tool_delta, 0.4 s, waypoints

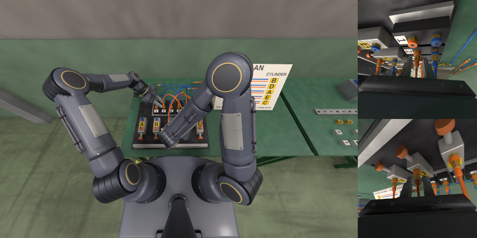R 35 624 302, 33 76 57, -87 0 50, 24. L -112 625 472, 64 75 -17, 25 0 97, 24. Base. Head 0 60. Camera 714, 0 87 50, 100 0 0

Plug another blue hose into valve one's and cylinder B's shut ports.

R442495405500548500500 L439497409500549501500 B500500500
